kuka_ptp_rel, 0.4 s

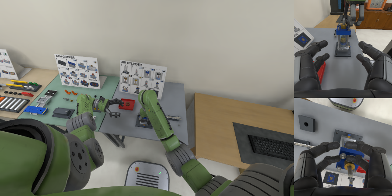R joints -37 -5 46 72 118 149 50, 419 54 151, 0 0 -100, -26 96 0, 10, tips 18 -14 130, 18 12 130, -18 14 130, -18 -14 130. L joints 39 17 41 11 134 -165 41, 461 259 160, 0 -97 -26, -100 0 0, 72, tips 18 44 147, 18 -44 147, -18 -43 147, -18 44 146. Torso joints 818. Base. Camera 106 13 835, 58 8 -81, 14 -99 0

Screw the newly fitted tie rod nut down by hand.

R: PTP_REL {A1 0.17, A2 -0.70, A3 1.25, A4 -0.81, A5 0.44, A6 -0.55, A7 -5.19}
R: GRIP(14.8)
L: PTP_REL {A1 0.00, A2 -0.06, A3 0.06, A4 0.01, A5 0.00, A6 0.00, A7 0.00}
L: GRIP(71.9)
